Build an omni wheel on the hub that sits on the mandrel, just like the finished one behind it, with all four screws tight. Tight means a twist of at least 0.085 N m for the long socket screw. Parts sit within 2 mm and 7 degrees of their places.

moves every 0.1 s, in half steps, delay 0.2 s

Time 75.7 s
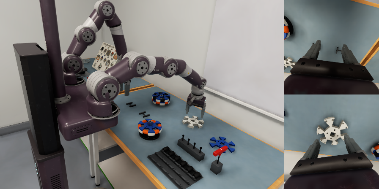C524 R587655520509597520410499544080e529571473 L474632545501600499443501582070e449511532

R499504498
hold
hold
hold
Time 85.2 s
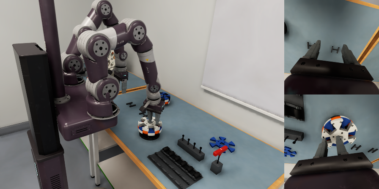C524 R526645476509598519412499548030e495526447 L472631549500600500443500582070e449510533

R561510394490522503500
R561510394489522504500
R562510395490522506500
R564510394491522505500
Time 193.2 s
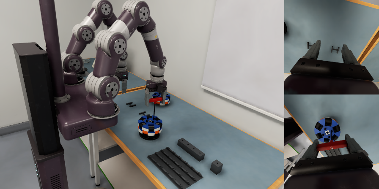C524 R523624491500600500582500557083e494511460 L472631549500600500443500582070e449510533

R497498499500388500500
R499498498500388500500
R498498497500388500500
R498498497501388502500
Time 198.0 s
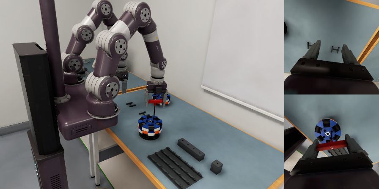C524 R523626491500600500600500497083e495512461 L472631548500600500443500582070e449510533

R497502499500526500500
hold
hold
R497494499500498500500
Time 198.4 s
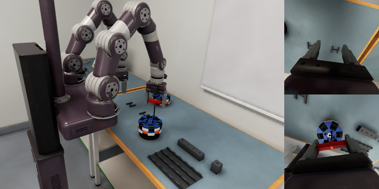C524 R523626491500600500594500465083e495512461 L472631548500600500443500582070e449510533

R497486499500490500500
R498484501500452500500
R497492499500412500500
R499498498500392500500
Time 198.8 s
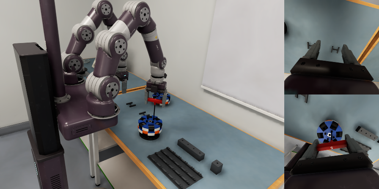C524 R523624491500600500598500480083e494511460 L472631549500600500443500582070e449510533

R499498498501390502500
R499498498501390502500
R499498498502388499500
R497498499502388499500
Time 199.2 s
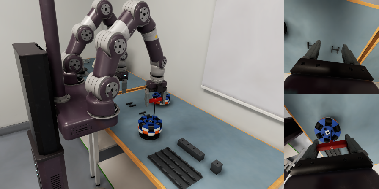C524 R523624491500600500582500557083e494511460 L472631549500600500443500582070e449510533

R497498499500388500500
R499498498500388500500
R498498497500388500500
R498498497500388500500
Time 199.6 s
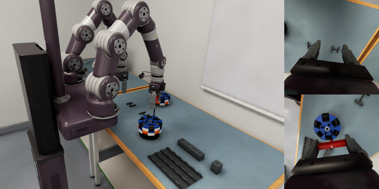C524 R523624491500600500503500600083e494511460 L472631548500600500443500582070e449510533

R497498499500388500500
R499498498500388500500
R498498497500388500500
R498498497500388500500
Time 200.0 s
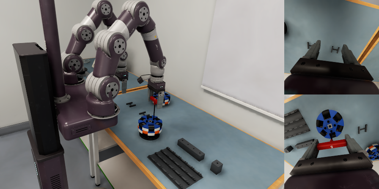C524 R523624491500600500435500576083e494511460 L472631548500600500443500582070e449510533

R499498498500388500500
R499498498500386500500
R499498498500386500500
R499498498500388500500
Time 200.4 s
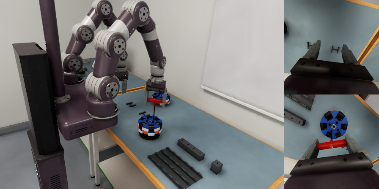C524 R523624490500600500400500502083e494511460 L472631548500600500443500582070e449510533

R499498498500388500500
R499498498500388500500
R499498498502388499500
R499498498502388499500e505496504 Le499500498
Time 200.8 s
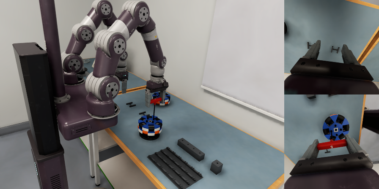C524 R523624490500600499431500427083e494511460 L472631548500600500443500582070e449510533

R499498498500386500500
R500500500500384500500
R500502500501392502500
R499504498501440502500
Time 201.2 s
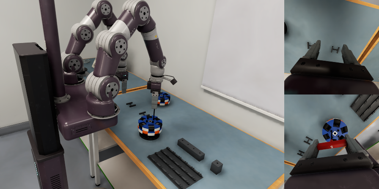C524 R523624490500600500509500400083e494510460 L472631548500600500443500582070e448511533

R499506498502492499500
R497506499500512500500
R497504499500520500500
R499506498500556500500
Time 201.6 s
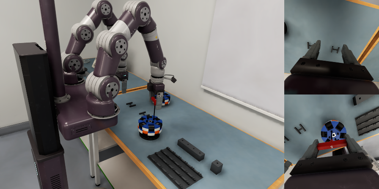C524 R523625491500600500531500405083e495511461 L472631548500600500443500582070e448511533

R498506497500596500500
R498506497500618500500
R496506498500622500500
R497506499500622500500
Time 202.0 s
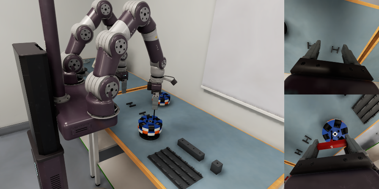C524 R523625490501600500472500404083e495511461 L472631548500600500443500582070e449511533

R497506499500620500500
R497506499501620502500
R496506498501622502500
R496506498500622500500
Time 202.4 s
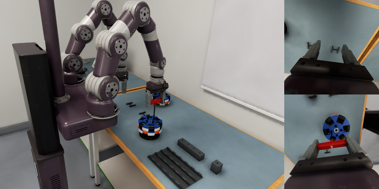C524 R523625491501600500408501461083e495511461 L472631548500600500443500582070e449511533

R497506499500622500500
R497506499500622500500
R497506499501622502500
R497506499501622502500
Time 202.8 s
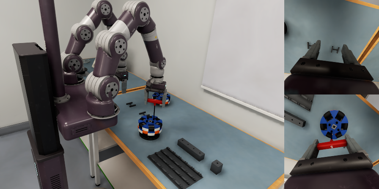C524 R523625491501600500412501548083e495511461 L472631548500600500443500582070e449511533

R497506499501620502500
R497506499500622500500
R497506499500622500500
R497506499502622499500
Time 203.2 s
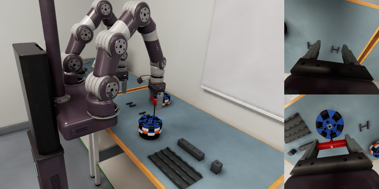C524 R523625491500600499482501598083e495511461 L472631548500600500443500582070e449511533

R497506499502622499500
R497506499501622502500
R499506498501620502500
R499506498500620500500
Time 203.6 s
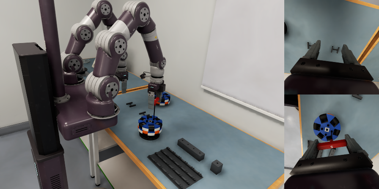C524 R523625491500600500566500575083e495512461 L472631548500600500443500582070e449511533

R499506498500622500500
R499506498500624500500
R498508497500614500500
R496508498500572500500
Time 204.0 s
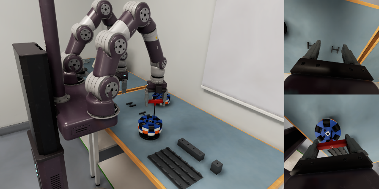C524 R523625491500600500600500496083e495512461 L472631548500600500443500582070e449511533

R496508498500528500500
R497508499500506500500
hold
hold
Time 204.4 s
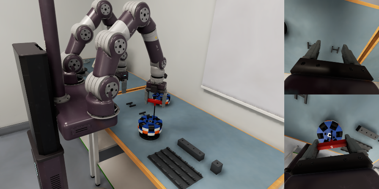C524 R523625491500600500594500465083e495512461 L472631548500600500443500582070e449511533

R499500498
R498492497500494500500
R499492498500454500500
R497494499500410500500
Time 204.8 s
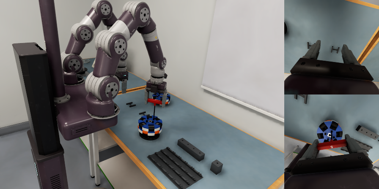C524 R523624491500600500596500471083e495511460 L472631549500600500443500582070e448511533

R497496499502390499500
R497496499502384499500
R499496498501386502500
R499496498500386500500
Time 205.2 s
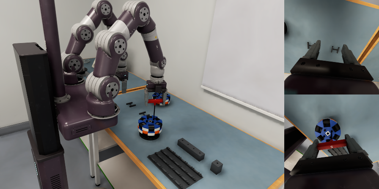C524 R523624491501600500592499540083e494511460 L472631548500600500443500582070e448510533

R497498499500386500500
R497498499500384500500
R499498498500384500500
R498498497500386500500
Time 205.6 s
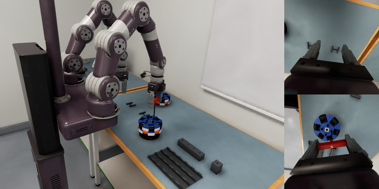C524 R523624491500600500530500595083e494511460 L472631548500600500443500582070e448511533

R498498497498386501500
R498498497498386501500
R499500498501386502500
R499500498501386502500
